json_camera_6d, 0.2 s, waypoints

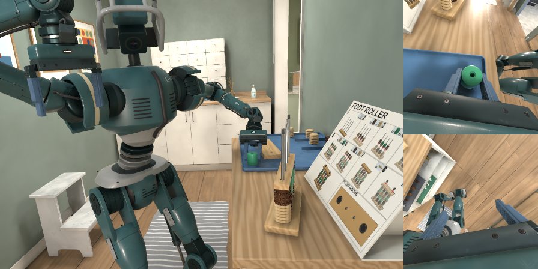R -271 -61 566, 7 97 25, -67 23 -71, 110. L 206 93 1095, -14 85 -51, -96 0 27, 41. Base. Camera 408, -7 -97 -25
{"right": {"position": [-0.271, -0.061, 0.566], "rotation": [0.742, 0.116, -0.661, -0.667, 0.227, -0.709], "gripper": 0.110}, "left": {"position": [0.206, 0.093, 1.095], "rotation": [-0.225, -0.532, -0.816, -0.964, -0.002, 0.267], "gripper": 0.041}, "base": [0.000, 0.000, 0.000]}

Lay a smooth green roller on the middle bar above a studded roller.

{"right": {"position": [-0.271, -0.061, 0.566], "rotation": [0.742, 0.116, -0.661, -0.667, 0.227, -0.709], "gripper": 0.110}, "left": {"position": [0.206, 0.093, 1.096], "rotation": [-0.224, -0.532, -0.817, -0.964, -0.002, 0.266], "gripper": 0.031}, "base": [0.000, 0.000, 0.000]}
